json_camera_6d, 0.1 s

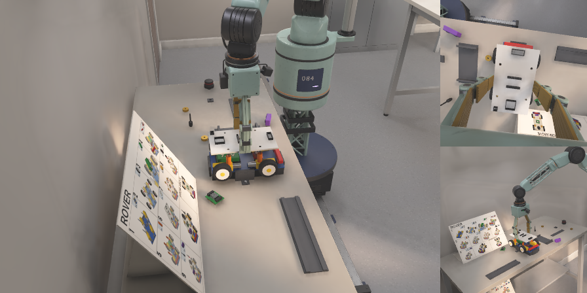R 66 -34 1201, 3 81 59, 10 58 -81, 115. Base. Camera 798, -3 -81 -58
{"arm": {"position": [0.066, -0.034, 1.201], "rotation": [0.994, -0.085, 0.065, 0.102, 0.580, -0.808], "gripper": 0.115}, "base": [0.000, 0.000, 0.000]}

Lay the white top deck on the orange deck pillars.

{"arm": {"position": [0.066, -0.032, 1.203], "rotation": [0.994, -0.085, 0.065, 0.102, 0.576, -0.811], "gripper": 0.103}, "base": [0.000, 0.000, 0.000]}
